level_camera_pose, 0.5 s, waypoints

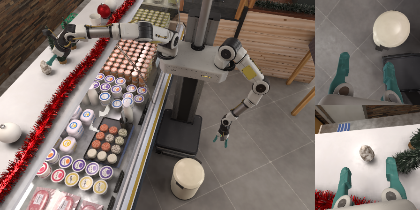R -500 686 821, -71 71 0, 1 0 100, 72. L 479 1320 695, -7 92 -39, -79 19 58, 71. Camera 2007, 2 79 61, 100 -3 0
R375671455429571500501500600072 L620830424493592461421519558071

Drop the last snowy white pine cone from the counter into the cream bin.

R360686454430572500500500600072
